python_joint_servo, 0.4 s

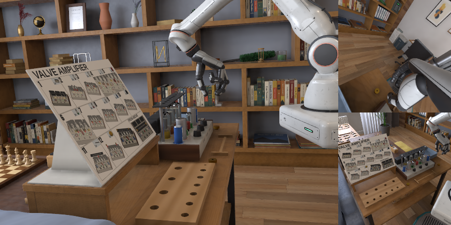R joints 43 31 91 -58 104 109, 354 -428 960, 1 1 -100, -100 -5 -1, 32, tips 22 42 175, 33 95 177, 9 94 177, -14 57 92, -30 56 83. Torso joints 533. Base. Camera 700 1028 1178, -10 -98 -20, -99 12 -6
arm.servo_j([0.759, 0.535, 1.594, -1.007, 1.807, 1.905])
arm.gripper.move(0.032)
arm.move_thumb(0.022, 0.042, 0.175)
arm.move_index(0.033, 0.095, 0.177)
arm.move_middle(0.009, 0.094, 0.177)
arm.move_ring(-0.014, 0.057, 0.092)
arm.move_little(-0.030, 0.056, 0.083)
torso.move(0.533)
base.move(0.000, 0.000, 0.000)

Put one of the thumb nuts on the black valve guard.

arm.servo_j([0.786, 0.611, 1.700, -0.986, 1.518, 2.013])
arm.gripper.move(0.037)
arm.move_thumb(0.022, 0.037, 0.177)
arm.move_index(0.033, 0.096, 0.178)
arm.move_middle(0.009, 0.096, 0.178)
arm.move_ring(-0.014, 0.057, 0.094)
arm.move_little(-0.030, 0.056, 0.084)
